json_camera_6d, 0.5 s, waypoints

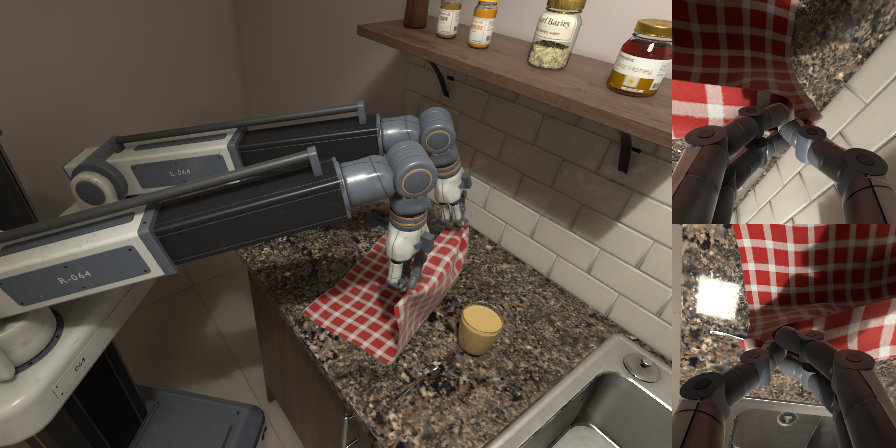R 126 105 755, 8 75 65, 61 -55 57, 0, tips 0 -8 146, 12 2 148, -12 3 147. L 275 -13 915, 38 65 66, 41 -76 51, 0, tips 0 6 145, 12 -5 146, -12 -3 147. Camera 744, 2 -79 -61
{"right": {"position": [0.126, 0.105, 0.755], "rotation": [-0.790, -0.353, 0.502, 0.608, -0.555, 0.567], "gripper": 0.000, "thumb": [0.000, -0.008, 0.146], "index": [0.012, 0.002, 0.148], "middle": [-0.012, 0.003, 0.147]}, "left": {"position": [0.275, -0.013, 0.915], "rotation": [-0.831, -0.079, 0.550, 0.410, -0.755, 0.511], "gripper": 0.000, "thumb": [0.000, 0.006, 0.145], "index": [0.012, -0.005, 0.146], "middle": [-0.012, -0.003, 0.147]}}

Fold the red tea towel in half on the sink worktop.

{"right": {"position": [0.051, 0.106, 0.830], "rotation": [-0.790, -0.363, 0.494, 0.611, -0.530, 0.588], "gripper": 0.000, "thumb": [0.000, 0.010, 0.136], "index": [0.012, -0.013, 0.140], "middle": [-0.012, -0.011, 0.140]}, "left": {"position": [0.201, -0.012, 0.989], "rotation": [-0.869, -0.161, 0.468, 0.446, -0.664, 0.600], "gripper": 0.000, "thumb": [0.000, -0.010, 0.137], "index": [0.012, 0.007, 0.140], "middle": [-0.012, 0.011, 0.140]}}
